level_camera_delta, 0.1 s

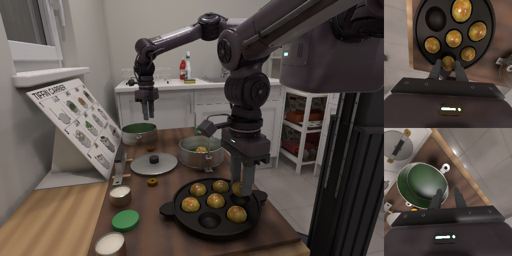R -196 241 913, 0 100 0, 43 0 90, 30. L 104 265 406, 0 100 0, -35 0 94, 33. Base. Camera 1115, -1 31 95, 100 2 0

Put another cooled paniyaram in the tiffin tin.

R500500500500500500500 L499479504500502500499 B500500500
